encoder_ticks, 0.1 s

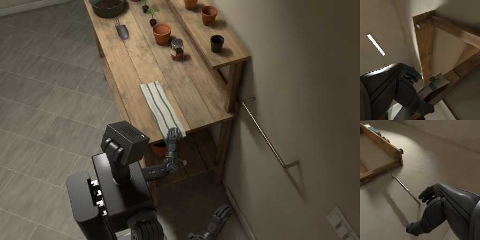R joints -27 37 -6 131 -2 7 18, 418 -161 148, 84 34 -42, 28 39 87, 60, tips 12 3 104, 17 76 105, 3 76 105, -11 76 102, -23 74 92. L joints -11 3 1 85 -114 -71 115, 409 401 -1, 41 85 -31, -14 -28 -95, 60, tips 13 -3 105, 18 -75 105, 4 -76 105, -10 -76 103, -23 -74 92. Torso joints 817. Camera 22 -661 1623, 22 56 -80, 93 -36 0
1738,2465,1976,3539,2022,2130,2248,60,12,3,104,17,76,105,3,76,105,-11,76,102,-23,74,92,1919,2077,2056,3020,751,1240,3351,60,13,-3,105,18,-75,105,4,-76,105,-10,-76,103,-23,-74,92,817

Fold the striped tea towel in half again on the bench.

1738,2465,1976,3539,2022,2130,2248,60,13,4,105,17,75,105,4,75,105,-11,75,102,-23,76,91,1912,2069,2051,3045,749,1242,3332,60,13,-3,105,18,-75,105,4,-76,105,-10,-76,103,-23,-77,91,817
